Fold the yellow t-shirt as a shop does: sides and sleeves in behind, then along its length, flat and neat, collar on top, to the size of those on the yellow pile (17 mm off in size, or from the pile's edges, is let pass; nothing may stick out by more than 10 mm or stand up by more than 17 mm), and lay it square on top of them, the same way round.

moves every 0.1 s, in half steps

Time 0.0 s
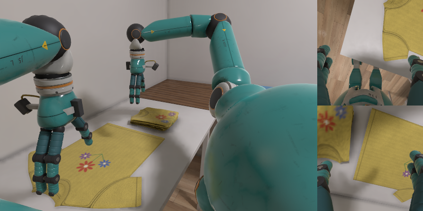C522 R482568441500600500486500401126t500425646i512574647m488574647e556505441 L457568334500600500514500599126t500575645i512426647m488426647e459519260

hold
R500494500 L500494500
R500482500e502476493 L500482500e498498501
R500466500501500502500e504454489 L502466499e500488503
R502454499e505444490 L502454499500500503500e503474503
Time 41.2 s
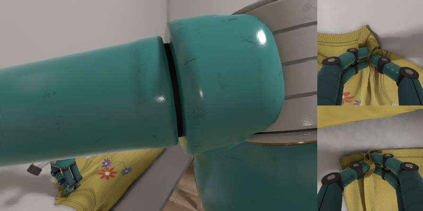C522 R478615444502600499588498453000t500493643i512509645m488508645e543529467 L434615362502600499412502547000t500508643i512492645m488491645e447529294

Rt500517491i500487494m500487494 L501504497t500483491i500513494m500514494
R501504502i500487494m500486494
L502504499i500513494
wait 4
R502500499 L501502497
R504496498 L503496496
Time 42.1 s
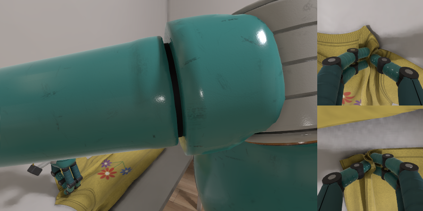C522 R479615444502600499589497454000t500494643i512508644m488507645e543529467 L434615362502600499412502547000t500508643i512492645m488492645e447529294

R505490497 L504490495
R505484497 L505484497t500483491
R505480497i500487495 L505482497i500513494
R507480496 L506480495
R509478495t500516491 L509478495
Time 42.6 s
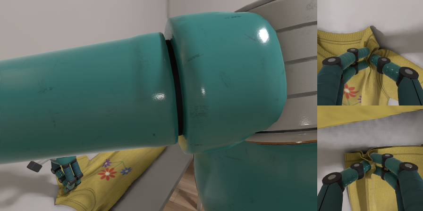C522 R480610443502600499589498454000t500493643i512508645m488507645e545527468 L436611360502600499412502547000t500508643i512492645m488492645e447527292

R509478495i500487494 L509478495
R507478496 L509478495
R507478496 L509478495
R509478495 L509480495
R509478495 L507480496
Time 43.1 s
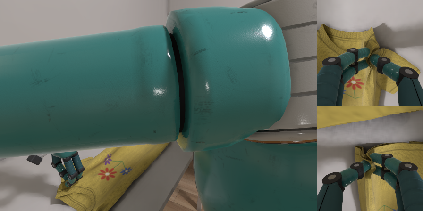C522 R482604442502600499588498453000t500493643i512508645m488507645e547523470 L438604359502600499412502547000t500508643i512492645m488492645e446523289

R507480496 L507482496
R505484497 L505484497
R505490497 L505490497
hold
hold
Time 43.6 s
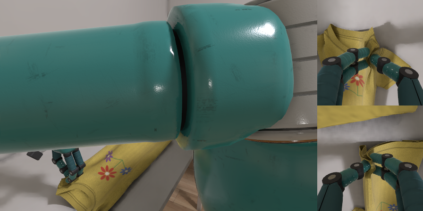C522 R484600441502600499588498453000t500493643i512508645m488507645e548521471 L440601359502600499412502547000t500508643i512492645m488492645e446521288

hold
hold
R504496498 L502496499
R507490496 L504490500
R510486497 L507484496
R513484495 L511484494
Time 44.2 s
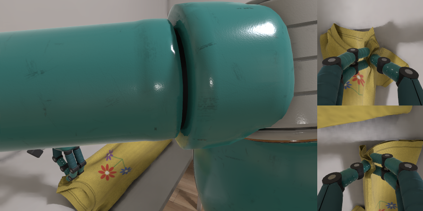C522 R485599440502600499589498454000t500493643i512508645m488507645e549520471 L440599358502600499412502547000t500508643i512492645m488492645e446520287

R513482495 L512484494
R515480494e509482504 L514482493
R517480493e509480504 L514480493
R518480491 L516480492
R517482489 L518480491
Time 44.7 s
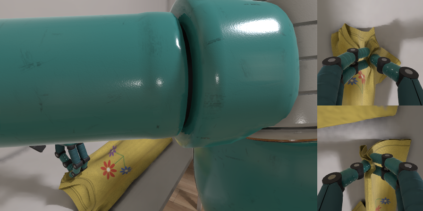C522 R489593438502600499589498454000t500493643i512508645m488507645e552515472 L444594356502600499412502547000t500508643i512492645m488492645e446517285

R515480490 L518478491
R517478489 L520478490e502480490
R519478488 L520480487499500498500
R520480490 L521480489
R521480489 L521480489
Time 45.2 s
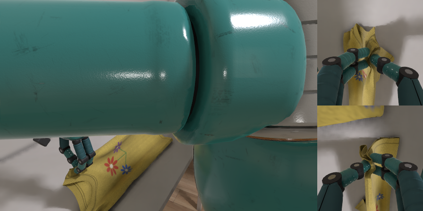C522 R495587435502600499588498453000t500493643i512508645m488507645e555512474 L450588353502600499412503547000t500508643i512492645m488492645e447512281

R521480489 L521480489
R521480489 L520482487
R523482488 L520482487
R523484488 L521482489
R522486491 L521482489
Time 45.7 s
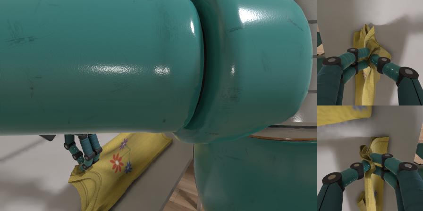C522 R500583432502600499588498453000t500493643i512508645m488507645e559509475 L455583350502600499412503547000t500508643i512492645m488492645e447509278

R522486491 L521484489
R520486490 L521486489
R518488491 L520488490
R516490492 L516490492
R516490492 L516490492
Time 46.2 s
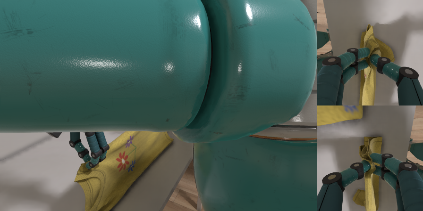C522 R506579429502600499589498454000t500493643i512508645m488507645e562507475 L461579347502600499412503547000t500508643i512492645m488492645e448507275

R516490492 L514492493
R514492493 L513494495
L508496498
R502498499 L504498498
hold
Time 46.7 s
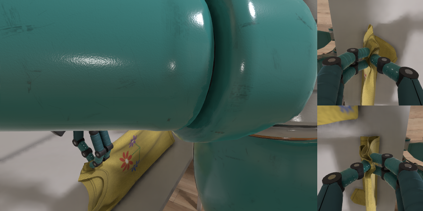C522 R508577428502600499588497453000t500493643i512508645m488507645e564506476 L463578346502600499412503547000t500508643i512492645m488492645e448506274

hold
hold
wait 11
R502500499 L500498500
R505498497499500498500 L502494499
R505496497498500496500 L504494498499500498500
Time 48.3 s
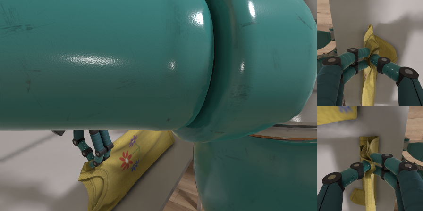C522 R509577428503600498588496454000t500493643i512508645m488507645e564506476 L464577346503600499412503547000t500508643i512492645m488492645e449506274

R504496498497500495500 L504494498497500495500
R504496498496500493500 L502496499496500493500
R504494498495500491500 L503496501495500491500
R504494498494500489500 L502494499494500488500
R504494498494500488500 L504494498493500486500
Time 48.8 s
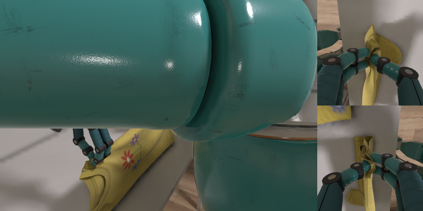C522 R510576427511599494588487454000t500493643i512508645m488507645e562506475 L465576346511599494412513547000t500508643i512492645m488492645e448506276

R502494499493500486500 L504494498493500486500t500483491
R502494499492500484500 L502494499492500484500
R502496499490500480500 L502496499491500482500
R502496499490500480500 L502496499490500480500m500514494
R503498501490500480500 L502496499490500480500
